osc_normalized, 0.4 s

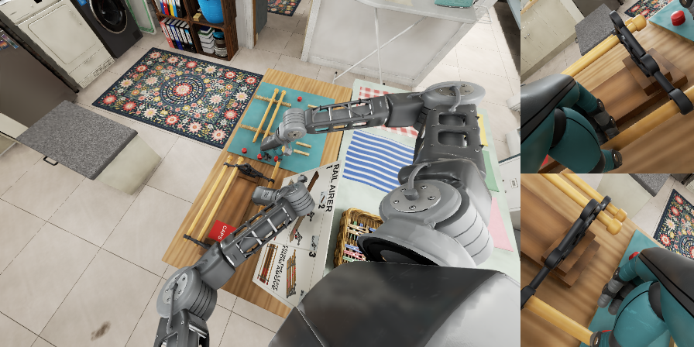R 401 -355 951, -26 -12 -96, 89 36 -28, 28, tips 15 25 124, 23 68 125, 6 68 125, -10 41 65. L 318 -198 922, 0 0 -100, -94 -34 0, 9, tips 16 -33 124, 24 -58 125, 7 -57 125, -10 -43 56. Base. Camera 201 -45 1588, 28 -31 -91, -74 -67 0

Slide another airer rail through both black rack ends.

[0.384, -0.461, 0.074, 0.100, -0.238, 0.003, 0.41, 0.000, 0.000, 0.000, 0.000, 0.000, 0.000, 0.000, 0.000, 0.000, 0.000, 0.000, 0.000, -0.164, 0.446, -0.001, -0.004, -0.003, -0.001, 1.00, 0.000, 0.000, 0.000, 0.000, 0.000, 0.000, 0.000, 0.000, 0.000, 0.000, 0.000, 0.000, 0.000, 0.000, 0.000]
